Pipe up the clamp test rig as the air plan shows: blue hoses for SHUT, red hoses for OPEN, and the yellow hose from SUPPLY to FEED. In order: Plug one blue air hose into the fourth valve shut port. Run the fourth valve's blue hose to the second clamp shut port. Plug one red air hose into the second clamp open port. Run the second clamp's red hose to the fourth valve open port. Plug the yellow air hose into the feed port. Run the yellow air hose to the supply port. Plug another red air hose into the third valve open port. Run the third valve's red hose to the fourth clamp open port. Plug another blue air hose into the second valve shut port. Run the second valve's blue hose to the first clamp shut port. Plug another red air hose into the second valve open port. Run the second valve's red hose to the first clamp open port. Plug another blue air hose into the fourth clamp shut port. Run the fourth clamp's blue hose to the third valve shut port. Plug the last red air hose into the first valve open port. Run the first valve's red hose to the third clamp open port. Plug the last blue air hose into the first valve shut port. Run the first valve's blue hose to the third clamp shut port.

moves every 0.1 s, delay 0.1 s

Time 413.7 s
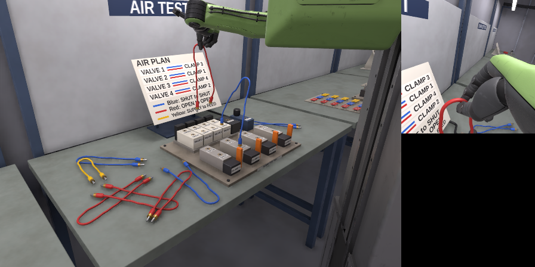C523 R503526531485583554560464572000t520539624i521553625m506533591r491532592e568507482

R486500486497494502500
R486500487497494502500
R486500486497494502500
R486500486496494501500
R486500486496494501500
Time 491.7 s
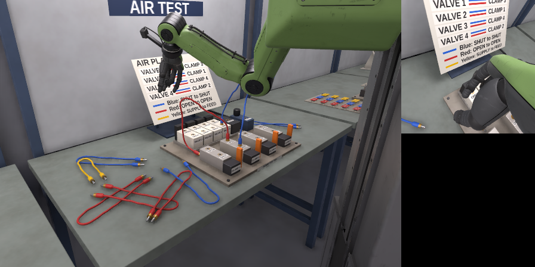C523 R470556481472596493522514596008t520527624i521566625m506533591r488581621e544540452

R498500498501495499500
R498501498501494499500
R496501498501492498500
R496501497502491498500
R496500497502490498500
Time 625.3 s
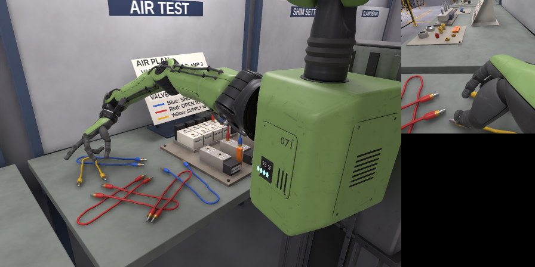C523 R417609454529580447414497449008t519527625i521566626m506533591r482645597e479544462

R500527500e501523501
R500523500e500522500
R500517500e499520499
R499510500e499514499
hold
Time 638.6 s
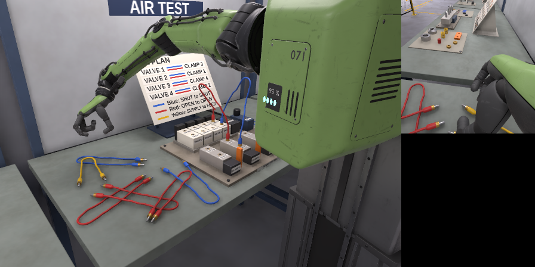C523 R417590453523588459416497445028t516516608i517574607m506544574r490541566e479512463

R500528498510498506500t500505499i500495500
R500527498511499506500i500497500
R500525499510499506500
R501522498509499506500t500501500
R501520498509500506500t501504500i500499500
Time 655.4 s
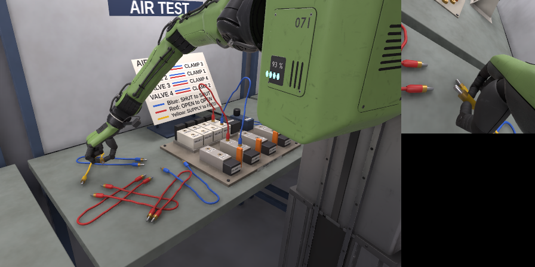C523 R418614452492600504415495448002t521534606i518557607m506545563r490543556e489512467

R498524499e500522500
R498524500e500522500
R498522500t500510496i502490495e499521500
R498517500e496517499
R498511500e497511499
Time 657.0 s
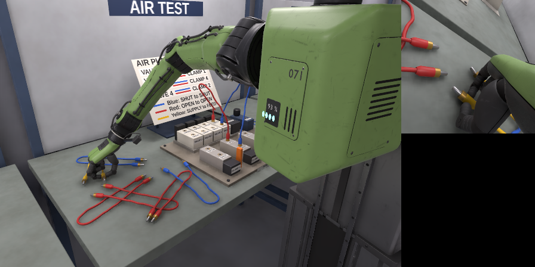C523 R417628452493600504415496448005t520532606i518560608m506545563r490543556e488526467

Rt498494500i499507500m500499505r500498504
Rt498497500m500500506r500497506
Rm500500506r500497507
Rt499500500m500500506r500499506
Rt499500500m500499505
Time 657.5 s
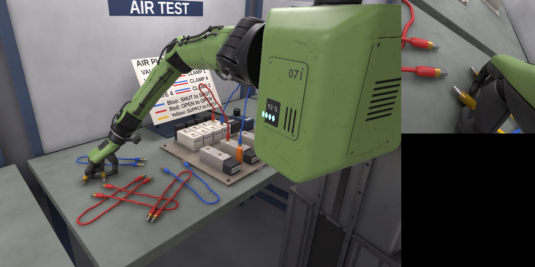C523 R417628452493600504415496448013t518527606i517567608m506544569r490540563e488526467

hold
Rr500501501
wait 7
R501500500498501500500
R501499500496502500500
R500497501494503499500
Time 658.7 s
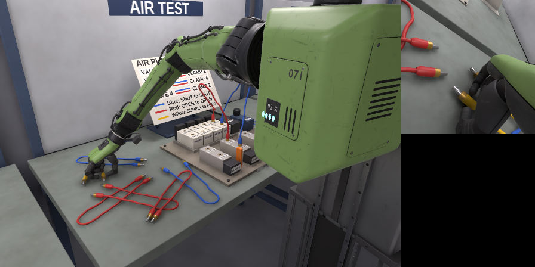C523 R418628452493600503415496448013t517527606i517567608m506543574r490541566e488527467

R500495501492504498500
R500494501490504496500
R501492501490504495500
R500489500490503494500
R500487500490503494500
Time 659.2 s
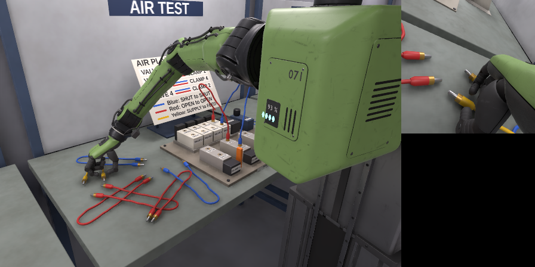C523 R418625452499599487411493455013t517527606i517567608m506543574r490541566e489527467

R500486501490502493500
R500484501490501493500
R500484500491501494500
R500485500492501494500
R500487500494501495500
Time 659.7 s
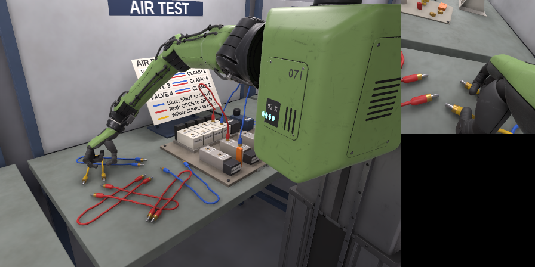C523 R418617452510595469409496459013t517527606i517567608m506543574r490541566e486525466

R500489500495500496500
R500489500495500496500
R500490500496500497500
R500494500497500498500
hold
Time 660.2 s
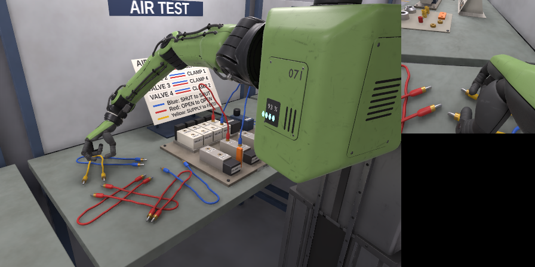C523 R418611452517590460408500460013t517527606i517567608m506543574r490541566e484523465

hold
hold
R500503500
R500509500e500509500
R500517500e500516500
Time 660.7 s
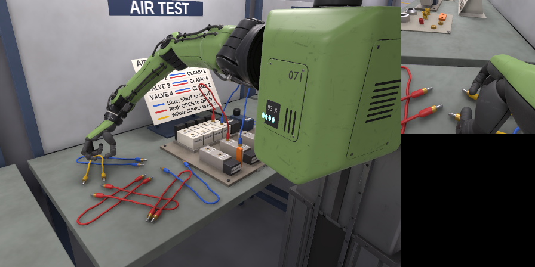C523 R419611452517590459408500460013t517527606i517567608m506543574r490541566e484524465

R500523500e501521500
R500527500e501523500
R499526500e501523500
R499522500e500521500
R499515500e498517499
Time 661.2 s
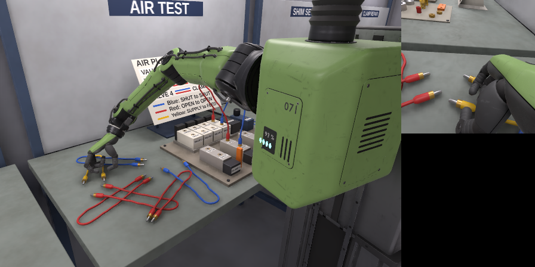C523 R419624452517590460408500461013t517527606i517567608m506543574r490541566e484535465

hold
hold
hold
hold
hold
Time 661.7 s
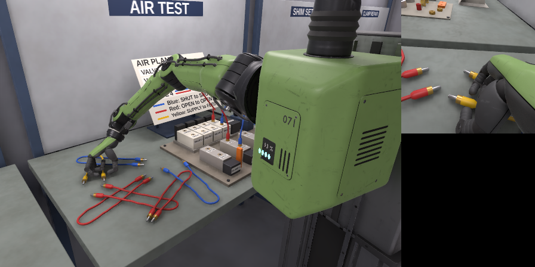C523 R418626452517590459408500460013t517527606i517567608m506543574r490541566e484539465

hold
hold
hold
hold
hold
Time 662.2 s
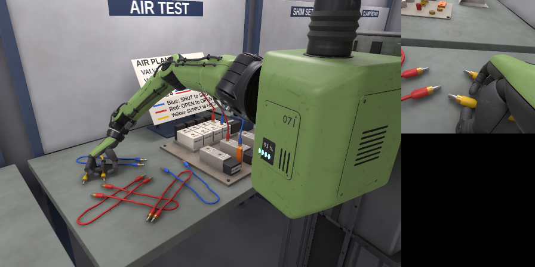C523 R418627452518590459408500460013t517527606i517567608m506543574r490541566e484539465

hold
hold
hold
hold
hold
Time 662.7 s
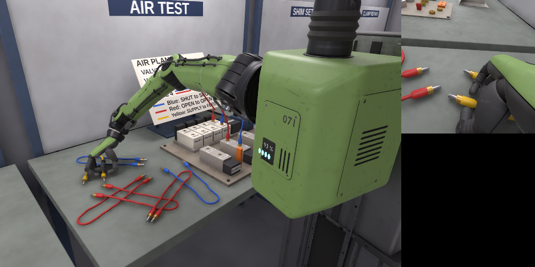C523 R418627452518590459408500460013t517527606i517567608m506543574r490541566e484540465

hold
hold
R500502499501501500500
R500503499
R501503499501500501500
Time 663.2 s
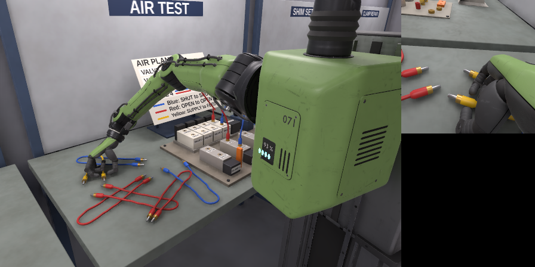C523 R418627452517590460408500461013t517527606i517567608m506543574r490541566e484540465

R501503499
hold
R500500499500501500500
Ri500499500
hold
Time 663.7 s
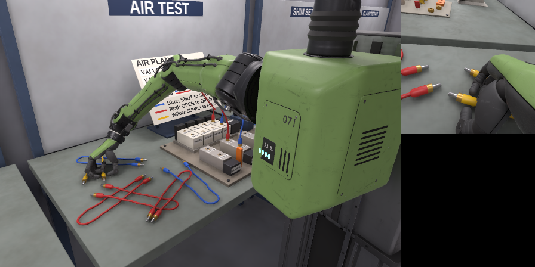C523 R419628451516590460408500462013t517527606i517567608m506543574r490541566e484540465

hold
Rt500504500i501496500
Rt500505500i501495500
Ri501495500
Ri500495500
Ri500495500
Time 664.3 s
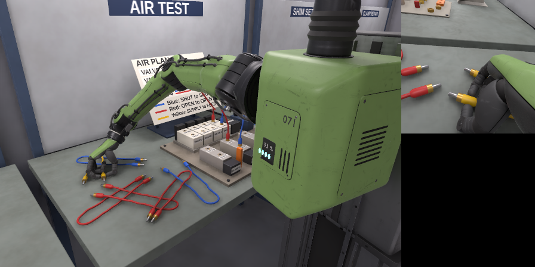C523 R419628451516590460408500462006t518532606i518562608m506543574r490541566e484540465

Rt500502500i500495500
Rt500501500i500499499
Rt500501499i500498498
Rt500502498i501497497m500500497r500500497
Rt500501499i500498499
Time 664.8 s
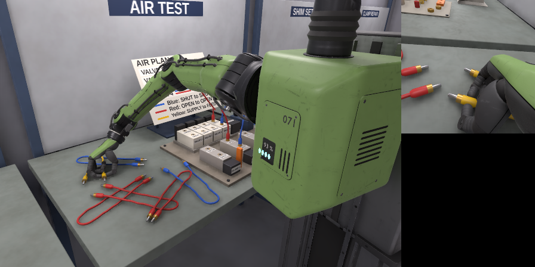C523 R418628451516590460408500462004t518532606i518559607m506543574r490541566e484540465

Ri500497499m500500497r500500497
Rt500501500i500497500m500500497r500500497
Rr500501498
R500495500m500501498e500495500
R500488500e500488500
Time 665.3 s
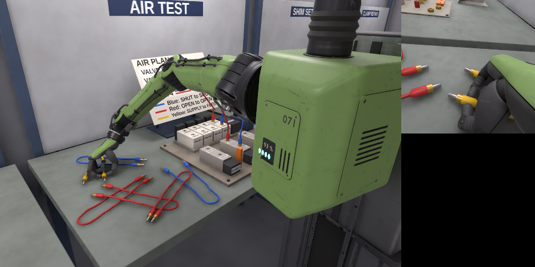C523 R419628451516590460408500462003t518533606i518558608m506543569r490541561e484540465

R501482500e500482500
R501482499e500482500
R501488499
hold
hold
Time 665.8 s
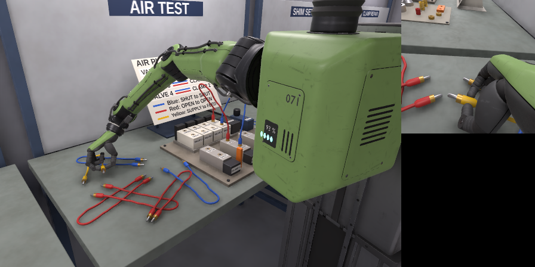C523 R419620451516590460408500462003t518533606i518558608m506544568r490542561e485532465

hold
hold
hold
Rt500502499i501496498
R500500500t500503498m500500499r500500498
Rm500500498
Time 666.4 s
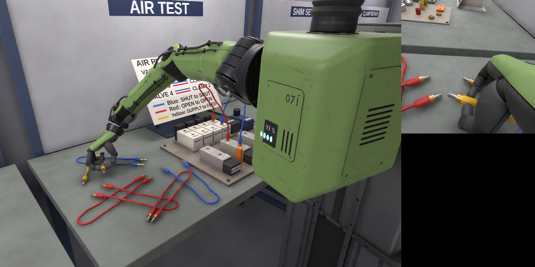C523 R419621451516590460408500462003t518533606i518558608m506544568r490542561e485532465

Rt500504498i501494497m500500497r500501497
hold
Rm500501498r500501498
hold
hold
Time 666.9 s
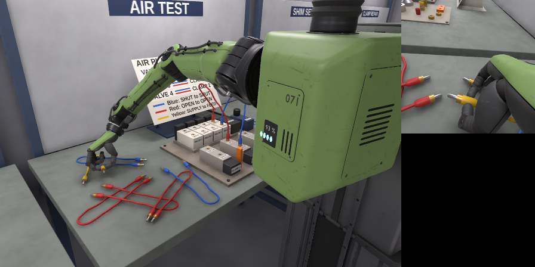C523 R419621451516590460408500462003t517534606i519558608m506545564r490543557e485532465

hold
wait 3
R500497500
R500493500e500493500
R500488499e500488500
R500483499e500483500
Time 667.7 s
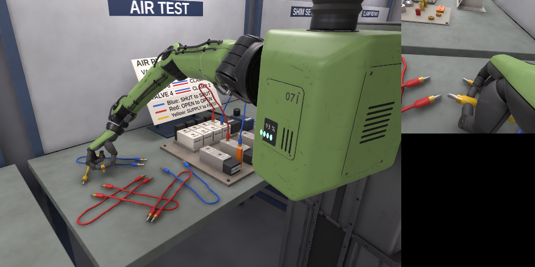C523 R419619452516590460408500462003t517534606i519558608m506545564r490543557e485531465

R501478499e499480500
R501474500e499477499
R501472500e498476499
R501474499e499477499
R501475499e499478500
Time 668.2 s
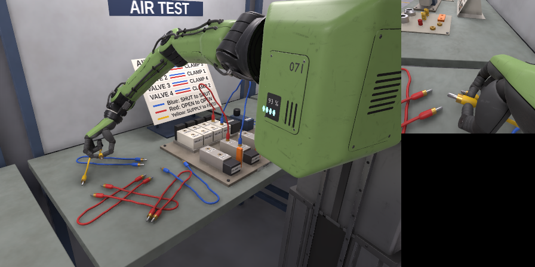C523 R418607452517590460408500461003t517534606i519558608m506545564r490543557e484520465

R501476499e500478500
R502477499e500478500
R502476499e500478500
R502476500e500478500
R501476500e500478500
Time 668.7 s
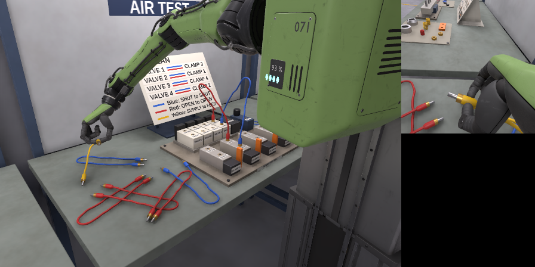C523 R418595451517590460408500461003t517534606i519558608m506545564r490543557e484507465

R501477499e500478500
R501476499e499478500
R502476499e500478500
R502477499e500478500
R502476499e500478500
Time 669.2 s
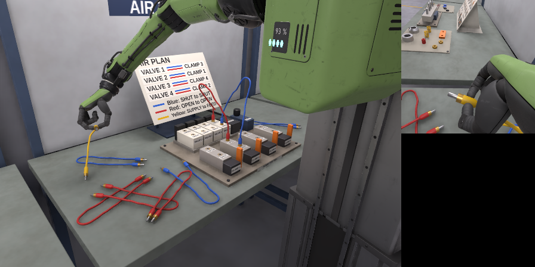C523 R418582452517590460408500461003t517534606i519558608m506545564r490543557e484495465

R501476499e499478500
R501476499e499478500
R501477499e500478500
R501480500e501479500
R501484500e501482501
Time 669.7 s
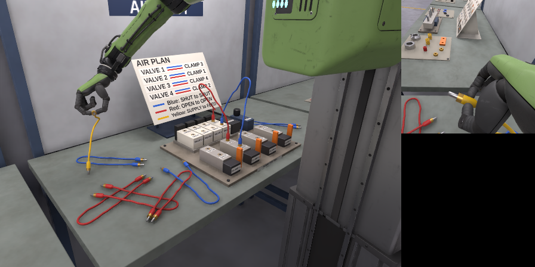C523 R418570451517590460408500461003t517534606i519558608m506545564r490543557e484482465

R501490499
hold
hold
R499499501
hold
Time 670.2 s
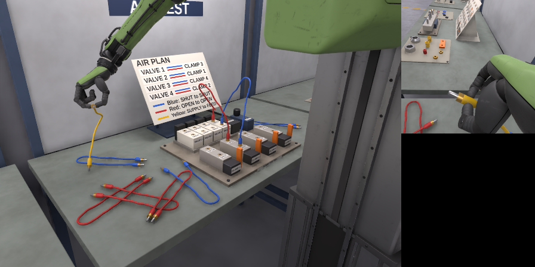C523 R419565451516590460408500462003t517534606i519557608m506545564r490543557e485477465

hold
hold
hold
hold
hold
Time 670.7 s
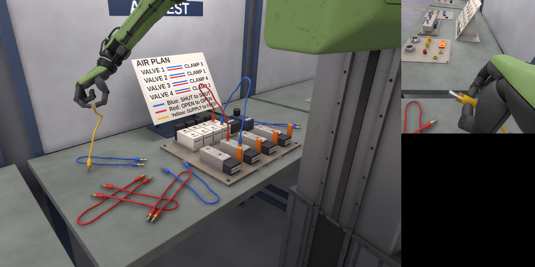C523 R419565452516590460408500462003t517534606i519557608m506545564r490543557e485477465

hold
hold
hold
hold
hold
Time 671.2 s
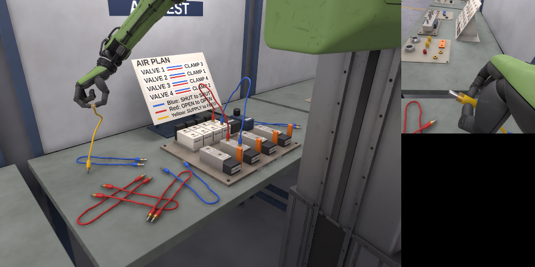C523 R419565452516590460408500462003t517534606i519557608m506545564r490543557e485477465

hold
hold
hold
hold
hold
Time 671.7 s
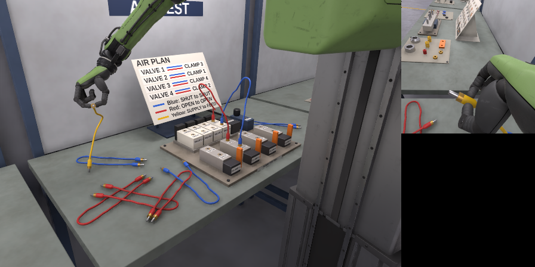C523 R419565452516590460408500462003t517534606i519557608m506545564r490543557e485477465

hold
hold
hold
hold
hold
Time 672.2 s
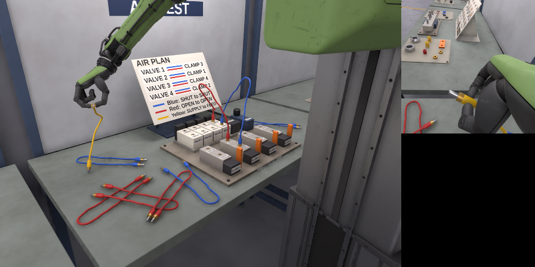C523 R419565452516590460408500462003t517534606i519557608m506545564r490543557e485477465

Rt502504499
hold
hold
hold
hold
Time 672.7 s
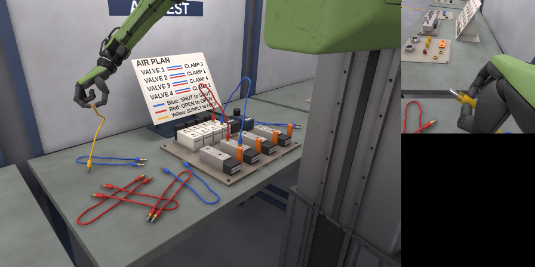C523 R419565452516590460408500462003t519533607i519557608m506545564r490543557e485477465

hold
hold
hold
Rt499504498
hold
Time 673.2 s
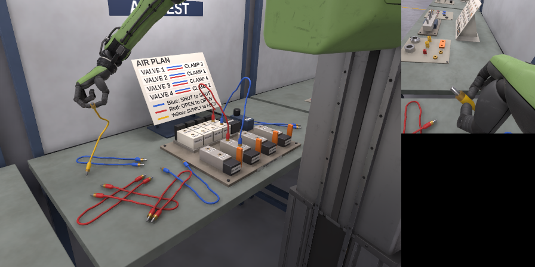C523 R419565452516590460408500462003t519533607i519557608m506545564r490543557e485477465

hold
hold
hold
Rt500507497i501493497
Rt501509495i502491495
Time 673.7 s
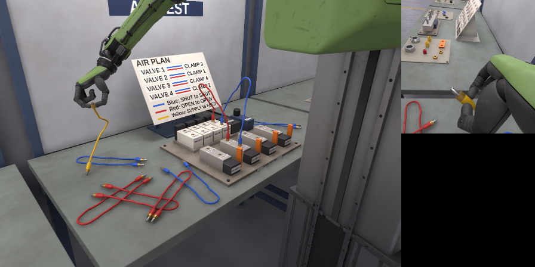C523 R419565452516590460408500462003t518533607i519557608m506545564r490543557e485477465

Rm500500499
Rt501510495i502490495r500500499
hold
hold
hold
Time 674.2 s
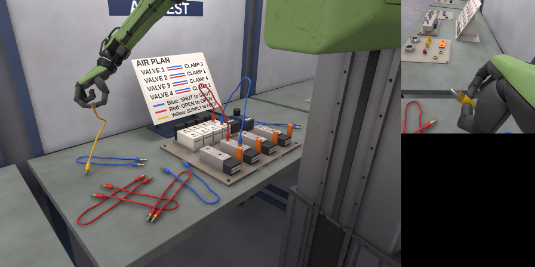C523 R419565452516590460408500462002t518534607i520557609m506545563r490543556e485477465

hold
hold
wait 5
Rt500508496i500492495
Rt500506497i500493496
Ri500494496
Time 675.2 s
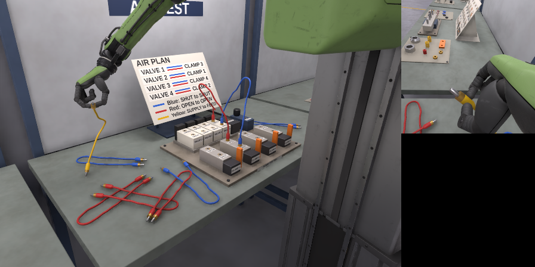C523 R419565452516590460408500462002t518533607i518557609m506545563r490543556e485477465

Rt500505498i501495497
Rt500504498
Rm500500501r500500501
R500499499i501496498m500499502r500500502
R501497496499499500500r500499502
